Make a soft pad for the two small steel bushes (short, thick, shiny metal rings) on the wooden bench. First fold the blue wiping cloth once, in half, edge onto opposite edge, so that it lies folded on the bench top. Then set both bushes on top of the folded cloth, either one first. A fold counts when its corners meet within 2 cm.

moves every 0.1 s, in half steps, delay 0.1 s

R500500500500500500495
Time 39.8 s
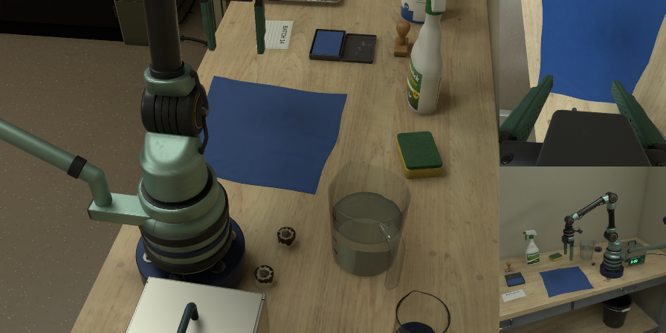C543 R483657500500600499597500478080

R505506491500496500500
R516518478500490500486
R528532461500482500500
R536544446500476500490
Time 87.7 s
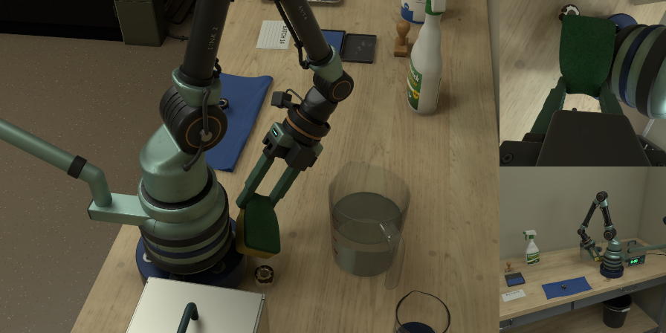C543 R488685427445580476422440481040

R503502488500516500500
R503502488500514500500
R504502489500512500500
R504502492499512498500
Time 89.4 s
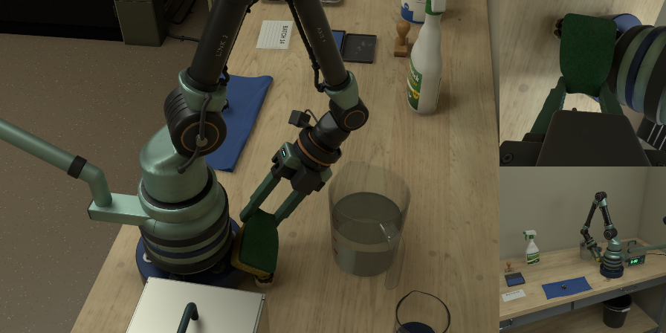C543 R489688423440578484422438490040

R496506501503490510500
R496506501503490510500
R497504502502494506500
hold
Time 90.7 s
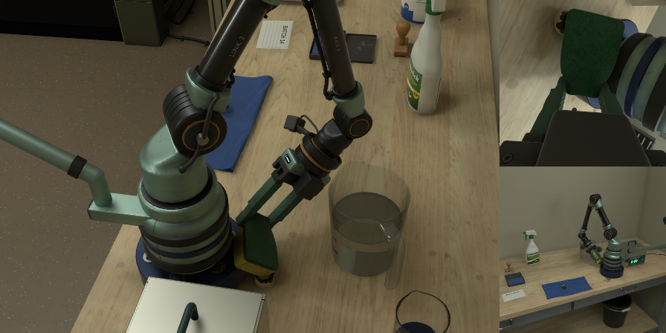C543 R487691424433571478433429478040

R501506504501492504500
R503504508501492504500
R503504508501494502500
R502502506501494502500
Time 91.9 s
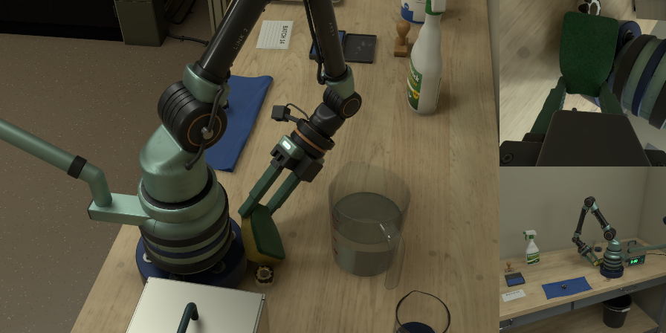C543 R487693430437568462443427463040

R492500516501482502500
R492500516500482500500
R492500516500482500500
R492500516500482500500
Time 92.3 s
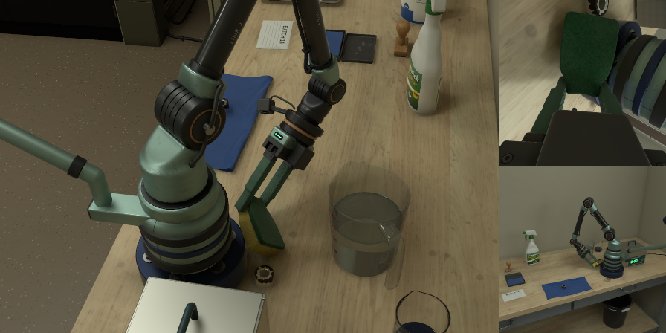C543 R485693434443568453449427455040

R491500515500482500500
R491500515500482500500
R491500515500484500500
R490500513500484500500
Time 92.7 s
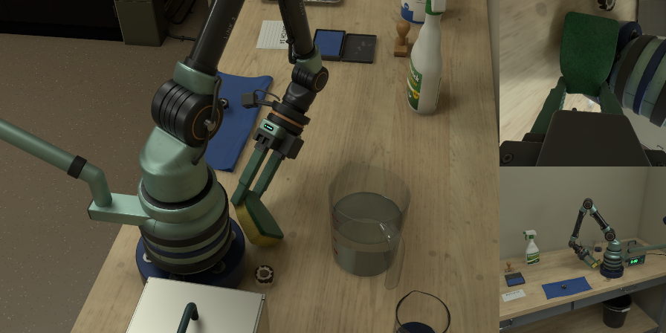C543 R483693438450568446455426449040

R490500510500486500500
R493500508501490502500
R498500504501494502500
hold
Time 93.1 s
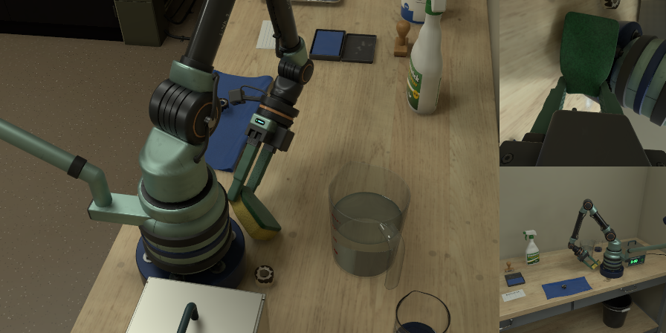C543 R481693440455568441461426445040

R500500500
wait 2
R503492495503506498500
R505484491505512493500
R509478488507514492500
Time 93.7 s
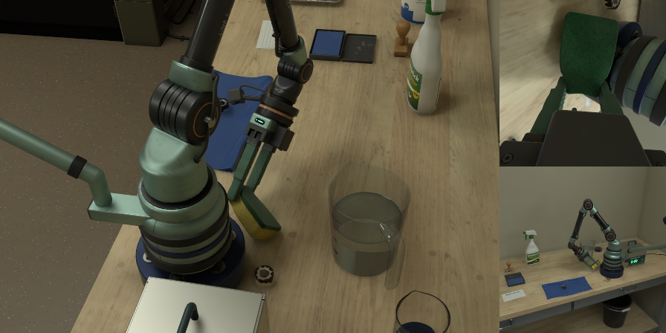C543 R482691439455569444458428445040

R509476485508516491500
R508478484507518492500
R508482484505518493500
R506486482503518495500
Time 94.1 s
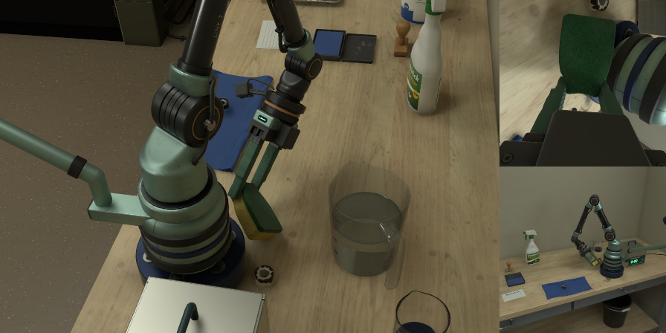C543 R483687436453575453448433446040

R506488482502518496500
R506490482500520497500
R508494481502520499500
R505498481500520500500
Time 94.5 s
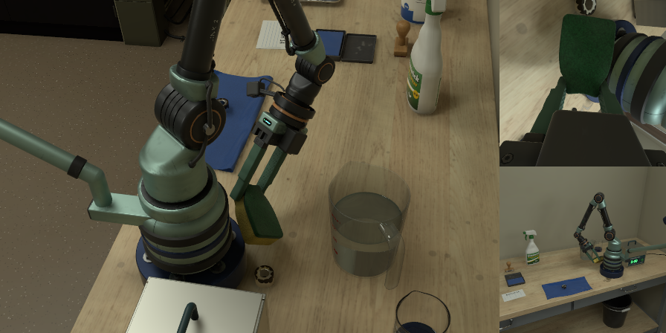C543 R485685432449577462439436453040

R505498483500520500500
R505500483500518500500
R505500483500518500500
R505500483500518500500
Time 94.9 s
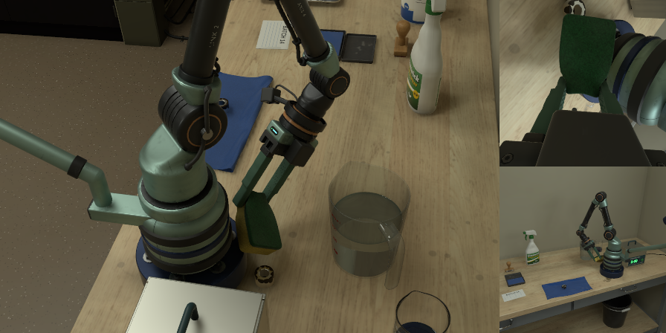C543 R486684428444577470432437462040

R505500486500516500500
R503502488500516500500
R503502488499514498500
R503502490500514500500
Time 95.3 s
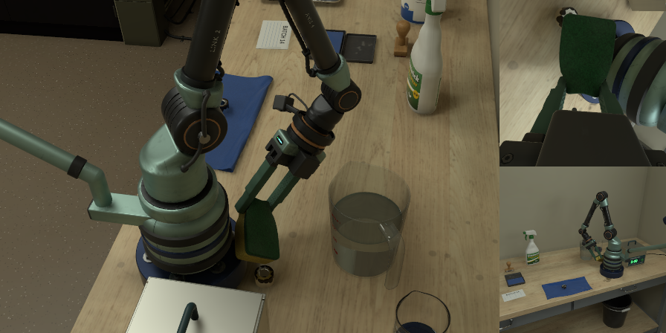C543 R487684425441577478428437472040

R503502490500512500500
R504504492500510500500
R502504493499508498500
R502506496499506498500
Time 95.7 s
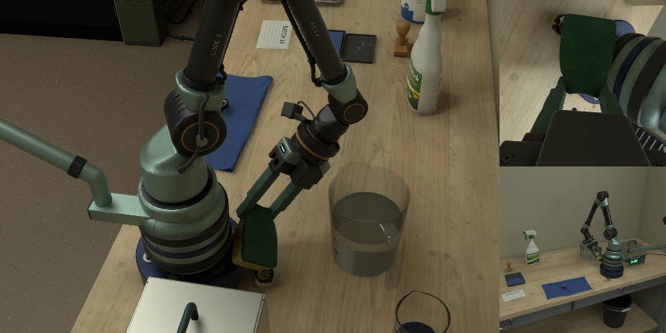C543 R488685422439577484426437478040

R500508500
R500510500498498501500
R498510501501496502500
R500508503503494500500
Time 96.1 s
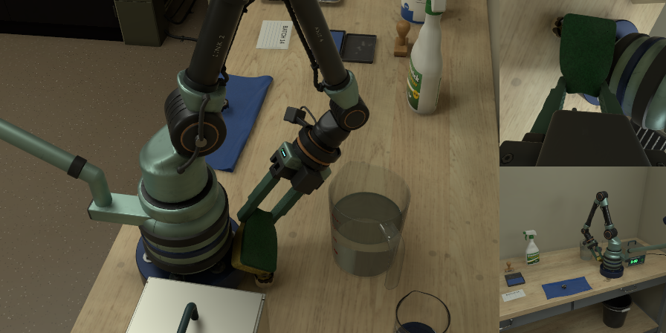C543 R488687422438577485425437481040

R501508504503494500500
R504508505503494500500
R504506505503494500500
R505506503503494500500
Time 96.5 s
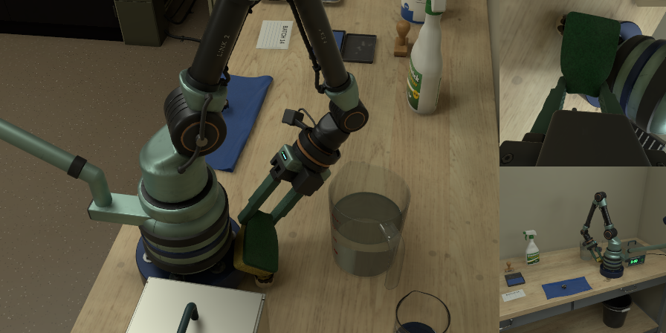C543 R488689423439577483427437475040

R505506503503494500500
R505504503
R507502505500496500500
R505502506500496500500
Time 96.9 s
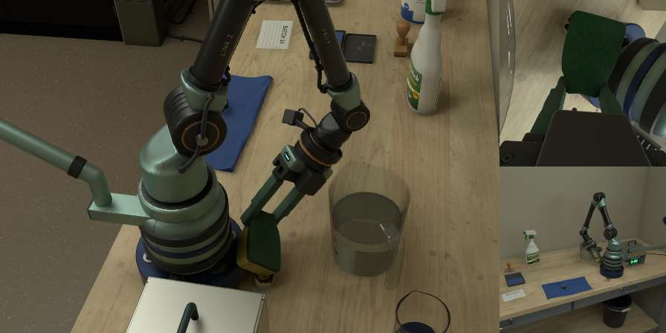C543 R489689424439577482428437472040

R505502506502494499500
R505500506502494499500
R505500509500492500500
R501500512500490500500
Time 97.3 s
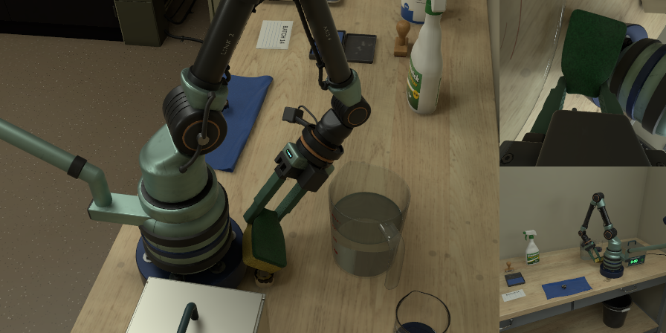C543 R491690425440578480429437469040

R500500510500490500500
R502500506
R501500502
hold
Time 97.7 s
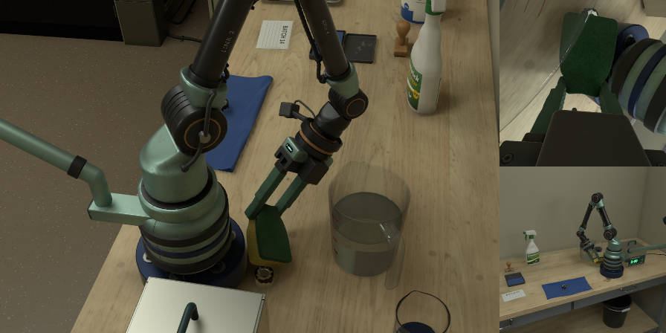C543 R491690427442578476431437465040

hold
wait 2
R497498505500494500500
R493498511500488500500
R491496515500484500500
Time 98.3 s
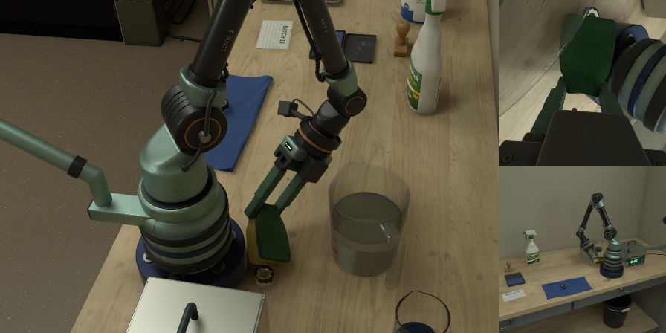C543 R490689428443578474432437462040

R491496517500482500500
R491496517500482500500
R491496517500482500500
R491496517500482500500
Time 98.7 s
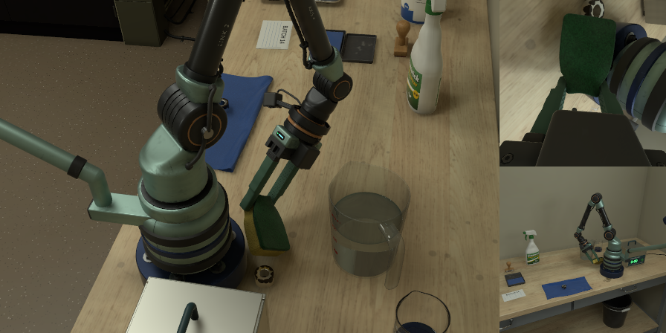C543 R488689432447578466438437453040

R492496516501482502500
R492496516501482502500
R492496519500482500500
R494496515500484500500
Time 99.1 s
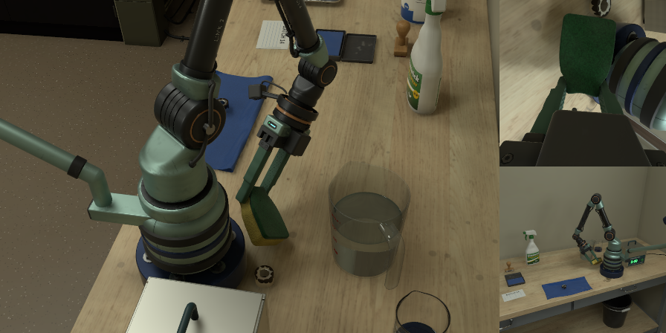C543 R486688436452577459445437446040

R496496511501488502500
R498498504
hold
hold
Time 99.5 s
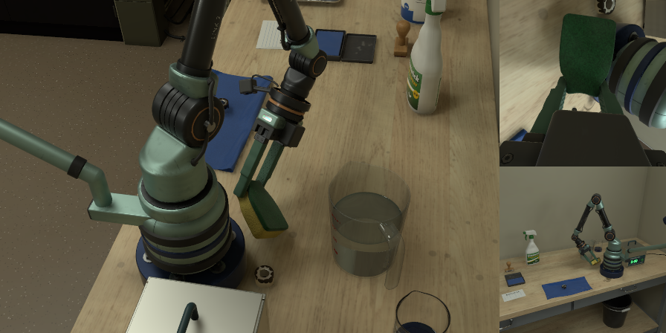C543 R486687438454577456449437442040

R500500500
hold
R501498494500506497500
R503496488500514497500
R505494483500518497500
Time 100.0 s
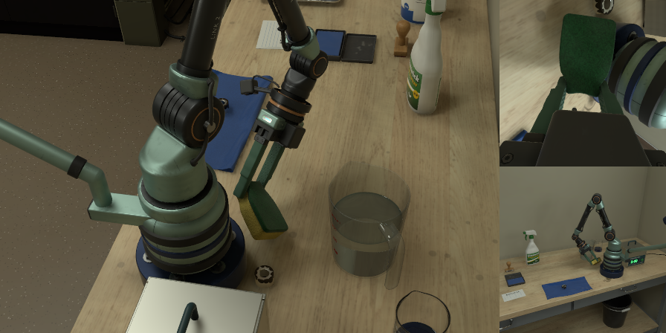C543 R486687437454578458446438443040

R505494481499520496500
R505494481501522494500
R506494482501520494500
R504494482499520496500
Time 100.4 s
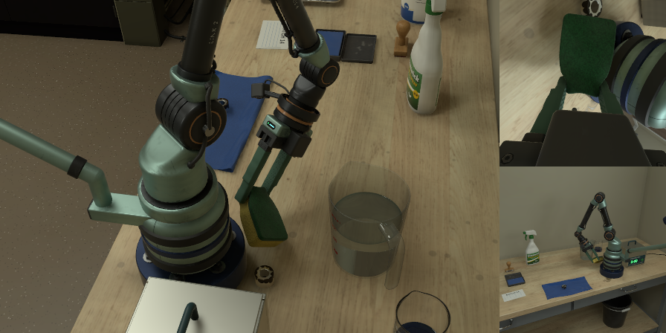C543 R487685432450580467435440453040

R504494482499520496500
R505494483499520496500
R505494483500518497500
R503498485500518497500
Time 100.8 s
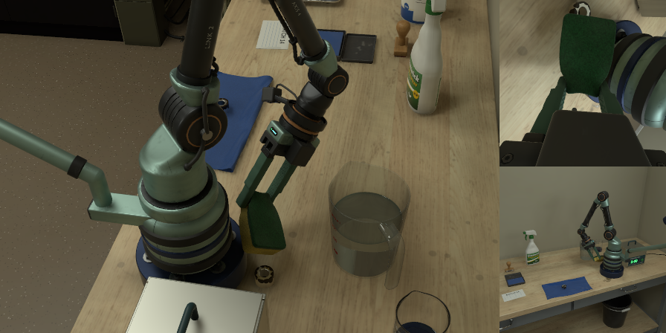C543 R488684429448581474428442463040

R505500486499516498500
R503500488499514498500
R503502488500514500500
R503504488500514500500
